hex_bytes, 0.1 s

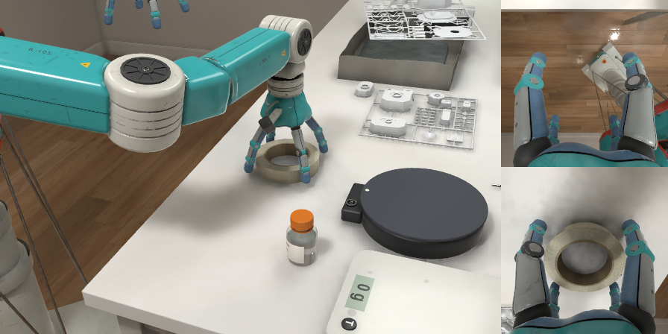R 37 497 826, 0 100 0, -38 0 93, 126, tips 0 -73 123, 72 0 123, 0 72 123, -72 0 123. L -210 287 1025, 0 100 0, 38 0 -93, 126, tips 0 73 123, 73 0 123, 0 -73 123, -73 0 123. Camera 518, -3 53 85, 100 5 0

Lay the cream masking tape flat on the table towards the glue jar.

7F67FD80D800800800000800800800800800800800800800800800800800800800800800800000800800800800800800800800800800800800
